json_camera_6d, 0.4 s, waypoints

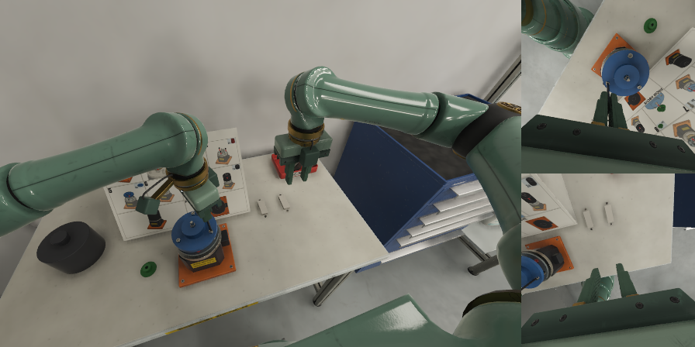R 88 9 499, 0 70 72, 96 -20 19, 30. L -126 92 457, 1 69 72, -66 -54 52, 4. Base. Camera 628, 0 -70 -72
{"right": {"position": [0.088, 0.009, 0.499], "rotation": [-0.278, -0.688, 0.670, 0.961, -0.201, 0.191], "gripper": 0.030}, "left": {"position": [-0.126, 0.092, 0.457], "rotation": [-0.753, 0.481, -0.449, -0.658, -0.540, 0.525], "gripper": 0.004}, "base": [0.000, 0.000, 0.000]}

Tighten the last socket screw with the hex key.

{"right": {"position": [0.088, 0.009, 0.499], "rotation": [-0.278, -0.688, 0.670, 0.961, -0.201, 0.191], "gripper": 0.030}, "left": {"position": [-0.126, 0.089, 0.454], "rotation": [-0.930, 0.267, -0.250, -0.366, -0.670, 0.646], "gripper": 0.000}, "base": [0.000, 0.000, 0.000]}
